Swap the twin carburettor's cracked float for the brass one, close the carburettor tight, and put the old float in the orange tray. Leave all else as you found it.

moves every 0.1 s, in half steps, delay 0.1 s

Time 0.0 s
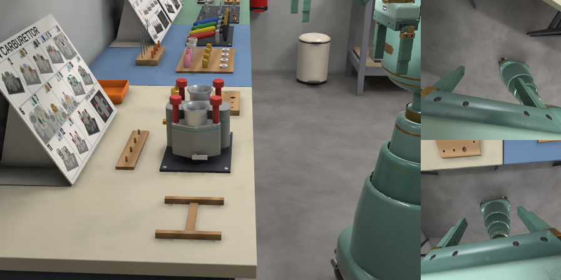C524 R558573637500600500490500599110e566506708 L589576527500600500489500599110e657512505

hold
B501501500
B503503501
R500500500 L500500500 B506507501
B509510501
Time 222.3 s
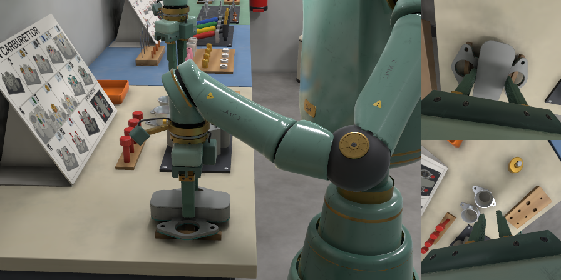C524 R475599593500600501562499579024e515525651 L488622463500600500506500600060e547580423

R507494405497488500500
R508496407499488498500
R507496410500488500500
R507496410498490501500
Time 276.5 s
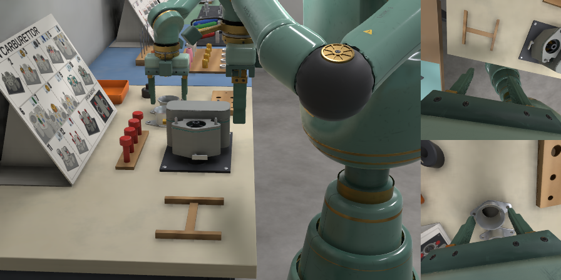C524 R469623597500600500600500494072e511536647 L512584473500600500506500600072e541549407

L533500420e583498448
L529500431
L524500445
L517500460
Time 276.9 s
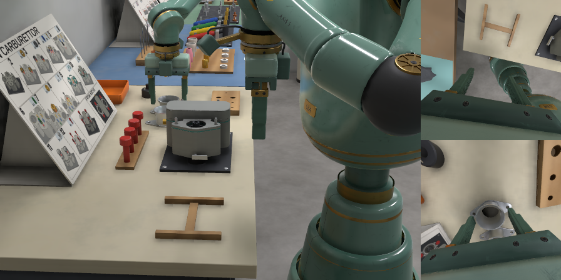C524 R469622597500600500600500494072e511536647 L518583456500600500506500600072e557548398

L513500470
L507500482
hold
hold
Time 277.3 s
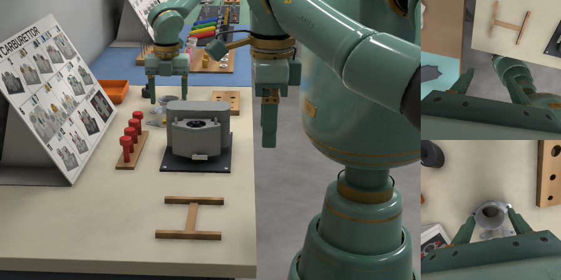C524 R469622597500600500600500494072e511536647 L520583452500600500506500600072e562547396

hold
hold
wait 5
R501500502500500500495
hold
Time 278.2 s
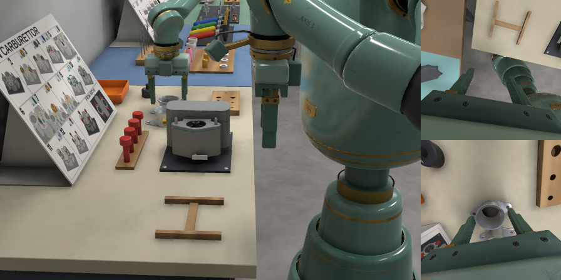C524 R469623597500600500600500494067e511536647 L520583452500600499505501600072e562547396

R500500500500502500495
R502500499500500500495
R502498499500500500495
R501498502500500500495
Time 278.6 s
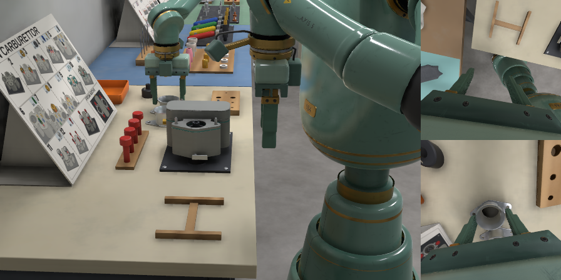C524 R469622597500600500600500494058e511536647 L520583452500600499506501600072e562547396

R500498500500500500495
R500500500
hold
R500500500500500500495
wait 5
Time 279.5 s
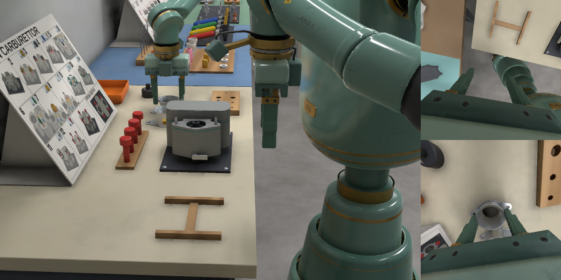C524 R469623597500600500600500494058e511536647 L520583452500600499505501600072e562547396

hold
R502490499
R502478499
R500464500
R500454497
R506444491
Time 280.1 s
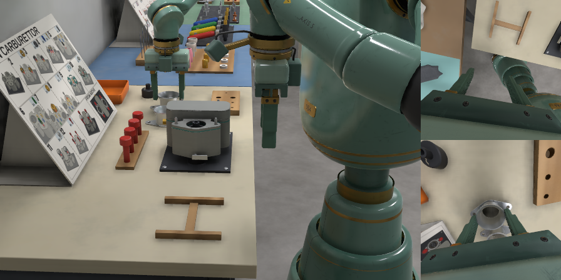C524 R469617597500600500600500494058e512534649 L520583452500600499505501600072e562547396

R511438482
R518440467
R524446452e484480489
R527454445
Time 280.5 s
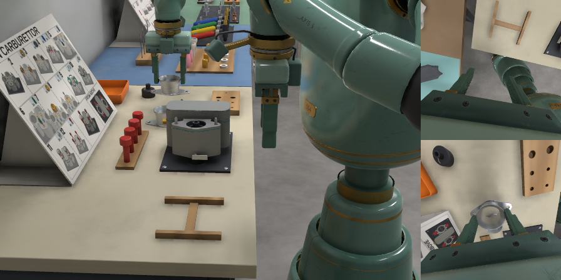C524 R472603590500600500600500494058e511530648 L520583452500600499505501600072e562547396

R529460446
R532464446
R532464446
R535466444
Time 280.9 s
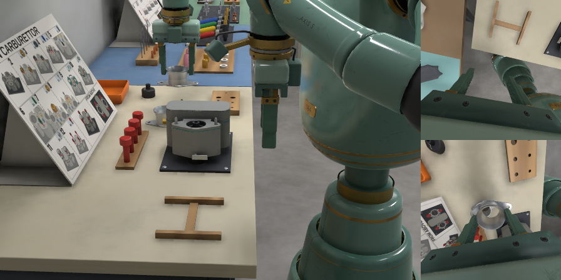C524 R478596580500600500600500494058e506527644 L520583452500600499505501600072e562547396

R536472441
R535480436
R533488433
R531496432
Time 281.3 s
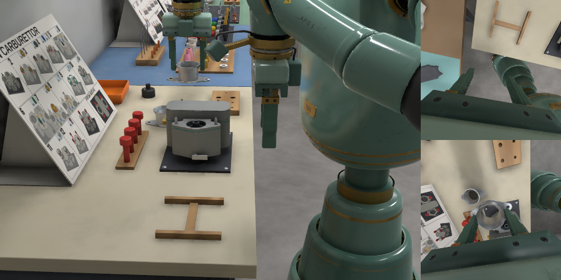C524 R486590564500600500600500494058e498526635 L520583452500600499505501600072e562547396

R529502431
R522506439
R515508454
R507510472
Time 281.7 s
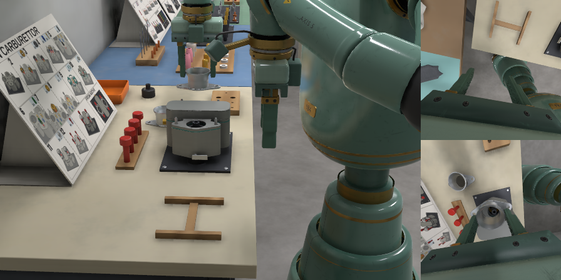C524 R490591552500600500600500494058e490528623 L520583452500600499505501600072e562547396

R502512486
R502510496
hold
hold
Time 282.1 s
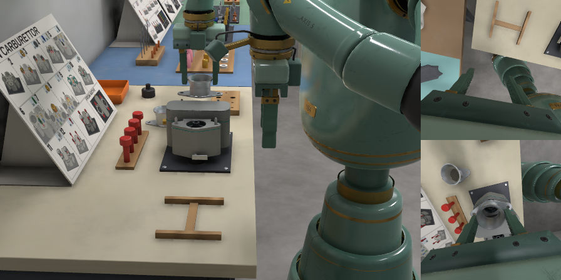C524 R491594549500600500600500494058e489529621 L520583452500600499506501600072e562547396

hold
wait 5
R502502499
R502506499
R502510499
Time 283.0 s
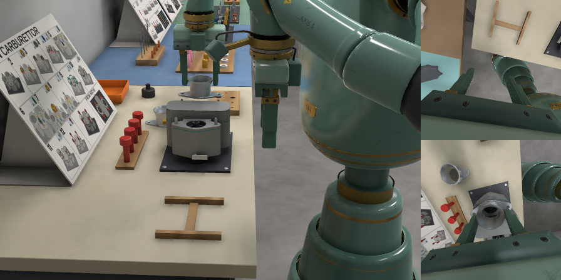C524 R491594549500600500600500494058e489530621 L520583452500600499505501600072e562547396

R503512500
R501514502
R501514502
R501514502
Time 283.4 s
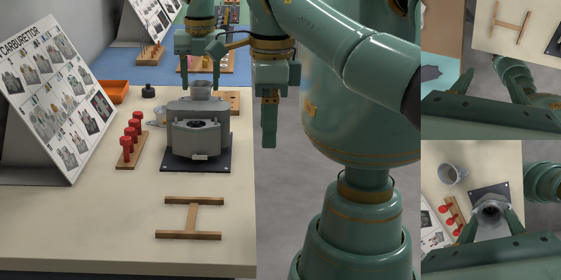C524 R491597549500600500600500494058e489531621 L520583452500600499505501600072e562547396

R503514500
R503510500
R503506500
hold
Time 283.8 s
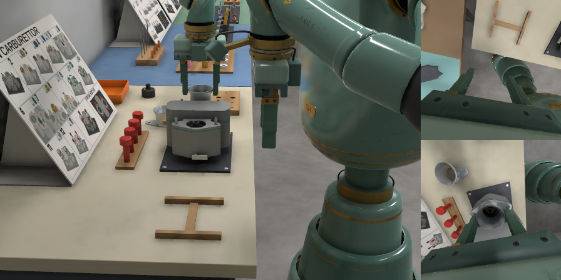C524 R491600549500600500600500494058e489533621 L520583452500600499505501600072e562547396

hold
R503504500500500500514
hold
R503502500
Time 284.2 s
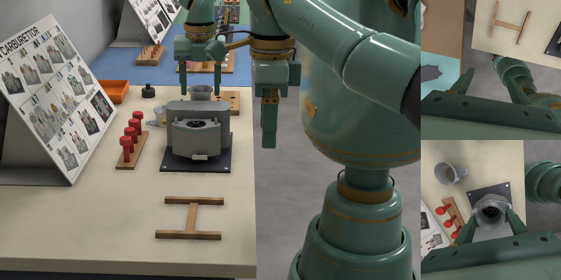C524 R491600549500600500600500494072e489533621 L520583452500600499506501600072e562547396

hold
hold
hold
R500486500
R501472502
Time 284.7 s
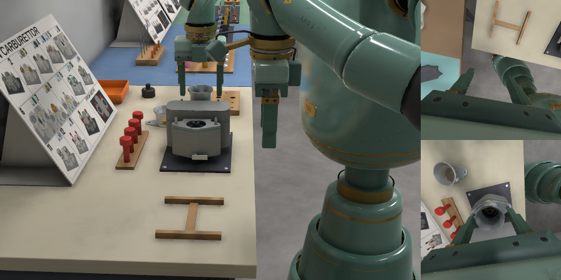C524 R491598549500600500600500494072e489532621 L520583452500600499505501600072e562547396

R498466507
R490468517
R474480539
R460492560
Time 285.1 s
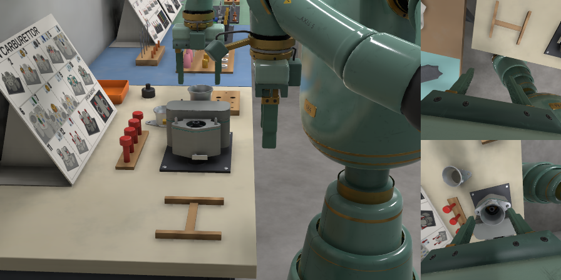C524 R487593555500600500600500494072e491528626 L520583452500600499505501600072e562547396

R453508568
R449522565
R451532559
R454536552
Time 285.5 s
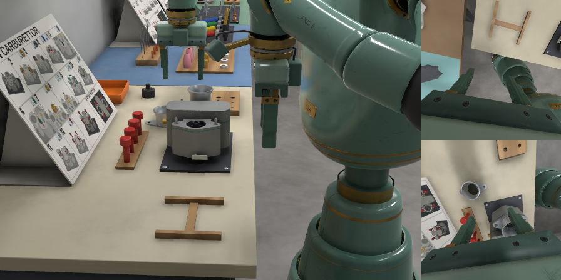C524 R478597568500600499600500494072e499529636 L520583452500600499505501600072e562547396

R456544545e514508515
R459552536
R468562527
R477570520
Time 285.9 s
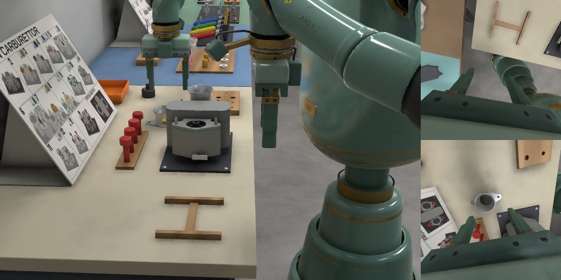C524 R469608576501600500600499494072e500533638 L520583452500600499505501600072e562547396

R489564508
R498552501
R502538499
R503528500
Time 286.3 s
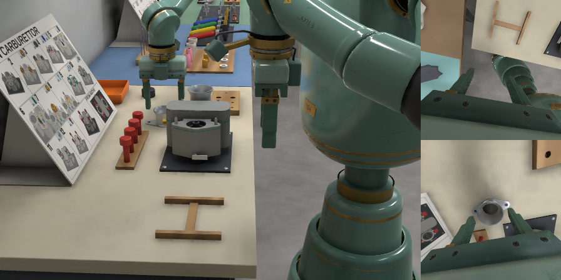C524 R468620577500600500600500494072e500538636 L520583452500600499506501600072e562547396

R503516500
hold
hold
hold
hold
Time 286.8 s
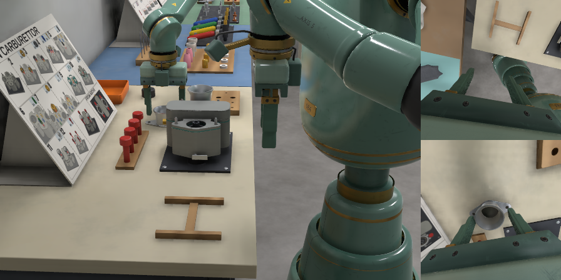C524 R468623577500600500600500494072e500539636 L520583452500600499505501600072e562547396

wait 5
R498500501500500500497
R497500502500500500495
hold
R500498500500500500495
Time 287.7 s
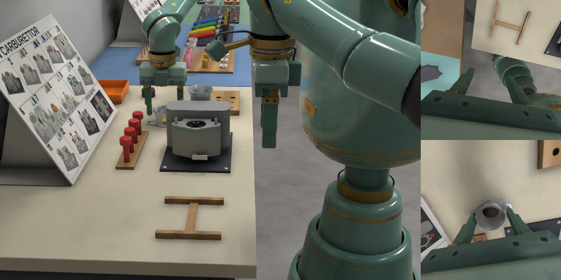C524 R468623578500600500600500494067e500539636 L520583452500600499505501600072e562547396

hold
R500500500500500500495
hold
R501500502500500500495
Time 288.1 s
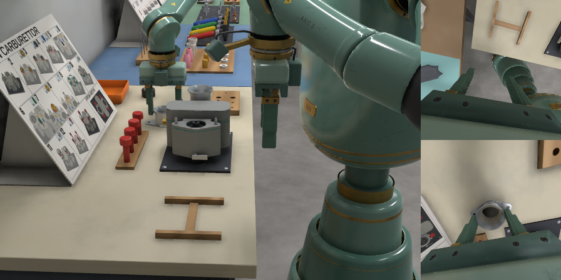C524 R468623578500600500600500494058e499539636 L520583452500600499505501600072e562547396

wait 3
R500488500
R500476500
R500464500
R500452500
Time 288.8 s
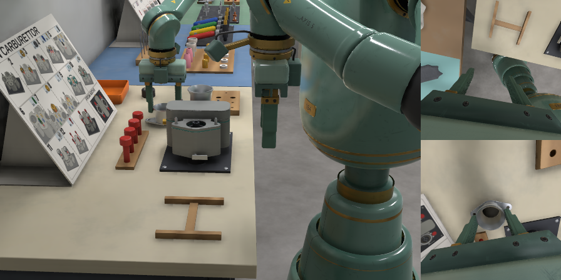C524 R468618578500600500600500494058e500537637 L520583452500600499506501600072e562547396

R500438497
R501430492
R505426484
R508424474
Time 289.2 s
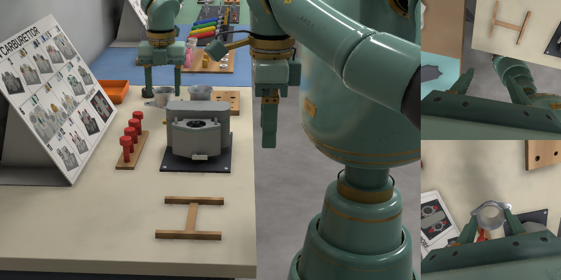C524 R468606576500600499600500494058e501531638 L520583452500600499505501600072e562547396

R511434464
R512446459
R514454452
R519462446
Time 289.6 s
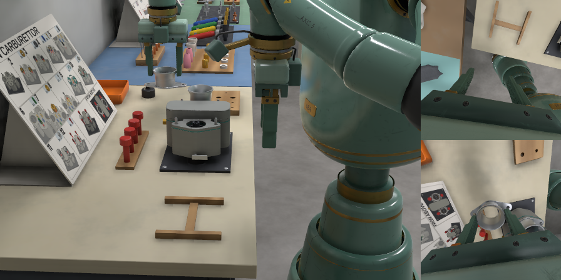C524 R470592568500600500600500494058e497526634 L520583452500600499505501600072e562547396

R525468439
R530472433e470482453
R531480432
R531488432
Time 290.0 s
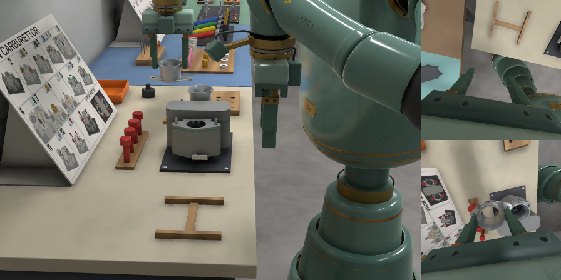C524 R475586555500600500600500494058e490523623 L520584452500600499506501600072e562547396

R531494432
R530500430
R529506431
R529510431
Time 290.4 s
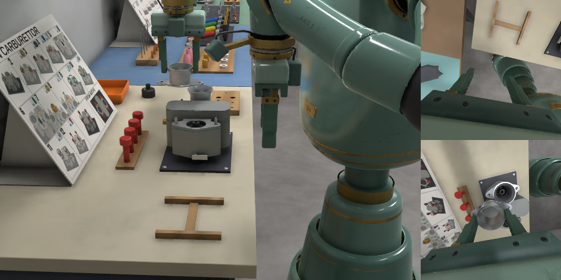C524 R482585538500600500600500494058e484523609 L520583452500600499506501600072e562547396

R530512433
R528516437
R523522448
R516524461
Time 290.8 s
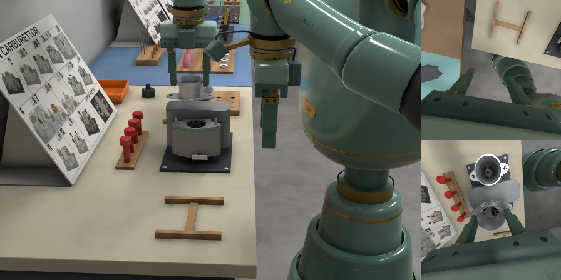C524 R488589525500600500600500494058e481526596 L520583452500600499505501600072e562547396

R509524478
R504520495
R501510502
hold
